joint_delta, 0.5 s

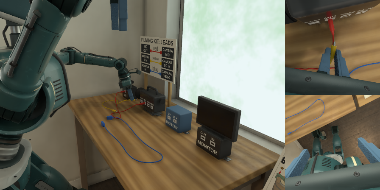R joints 148 32 -96 88 -40 115 -115, 322 -144 498, 0 0 -100, 0 -100 0, 110. L joints 90 74 -97 101 84 -67 16, 485 393 96, 27 -6 -96, -22 -98 0, 11. Torso joints 340. Base. Camera 204 -775 501, 27 91 -31, 96 -28 0

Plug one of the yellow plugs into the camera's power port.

R500501500501500499500500 L502425499496430473773489
